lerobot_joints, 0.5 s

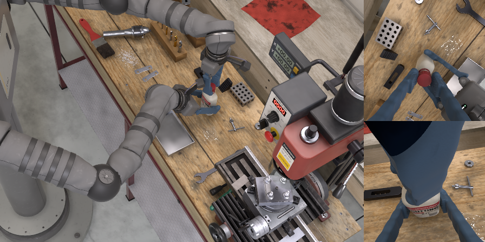R joints 71 22 -88 87 -163 57 -141, 707 29 44, 69 36 -63, 48 -88 3, 51. L joints 88 -2 -73 34 -144 117 139, 702 30 138, 3 -3 -100, -59 -81 0, 25. Camera 454 -928 1543, 9 51 -86, 100 -5 8
{"right_j1.pos": 71.1, "right_j2.pos": 21.8, "right_j3.pos": -87.5, "right_j4.pos": 87.1, "right_j5.pos": -162.5, "right_j6.pos": 56.6, "right_j7.pos": -141.2, "right_grip.pos": 41, "left_j1.pos": 87.9, "left_j2.pos": -2.0, "left_j3.pos": -73.1, "left_j4.pos": 33.7, "left_j5.pos": -144.4, "left_j6.pos": 117.3, "left_j7.pos": 138.9, "left_grip.pos": 21}

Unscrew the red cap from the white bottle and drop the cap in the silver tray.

{"right_j1.pos": 71.1, "right_j2.pos": 21.8, "right_j3.pos": -87.5, "right_j4.pos": 87.1, "right_j5.pos": -162.5, "right_j6.pos": 56.6, "right_j7.pos": -141.3, "right_grip.pos": 35, "left_j1.pos": 89.2, "left_j2.pos": -2.3, "left_j3.pos": -73.2, "left_j4.pos": 33.0, "left_j5.pos": -144.8, "left_j6.pos": 118.7, "left_j7.pos": 142.4, "left_grip.pos": 13}
